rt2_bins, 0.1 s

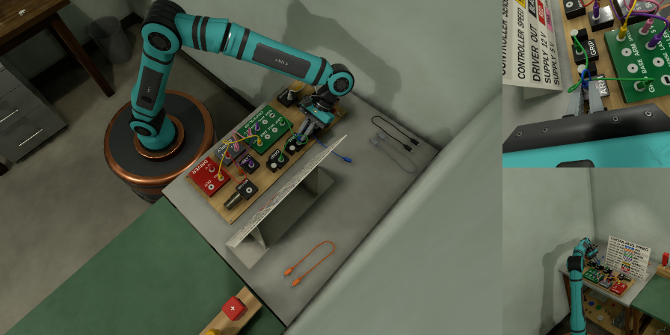R 640 429 60, 10 -64 -76, -99 -17 1, 11. Camera 1059 23 1019, -39 18 -90, 55 84 -7

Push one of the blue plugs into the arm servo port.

0 128 128 126 128 128 128 255
